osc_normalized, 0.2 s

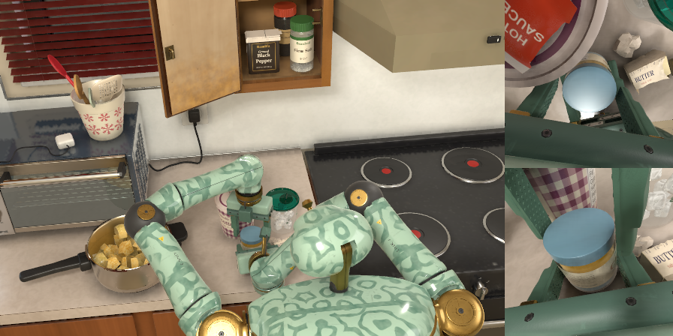R 517 151 23, 92 11 -38, 12 -99 0, 61. L 516 152 70, 0 0 -100, -38 -93 0, 74. Camera -713 206 1175, 81 -4 -59, -8 -100 -4

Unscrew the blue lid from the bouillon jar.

[0.000, 0.000, 0.000, 0.000, 0.000, 0.000, 0.07, 0.003, 0.000, 0.002, 0.000, 0.000, 0.000, 0.38]
